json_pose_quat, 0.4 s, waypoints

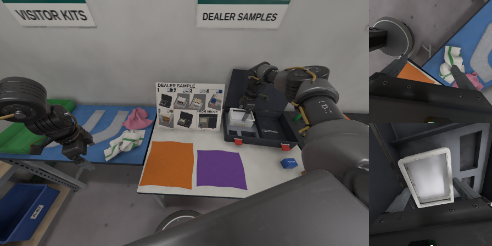R 585 -565 96, 1 0 -100, -91 42 -1, 107. L 470 270 202, 0 0 -100, 99 17 0, 110. Base. Head -17 48. Camera 126 -23 666, 64 -20 -75, -29 -96 0
{"right": {"position": [0.585, -0.565, 0.096], "rotation": [0.005, -0.537, 0.843, -0.002], "gripper": 0.107}, "left": {"position": [0.470, 0.270, 0.202], "rotation": [0.001, 0.644, 0.765, 0.001], "gripper": 0.110}, "base": [0.000, 0.000, 0.000], "head": [-0.298, 0.841]}

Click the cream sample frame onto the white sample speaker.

{"right": {"position": [0.583, -0.565, 0.077], "rotation": [0.004, -0.534, 0.846, -0.001], "gripper": 0.098}, "left": {"position": [0.469, 0.270, 0.202]}, "head": [-0.296, 0.841]}
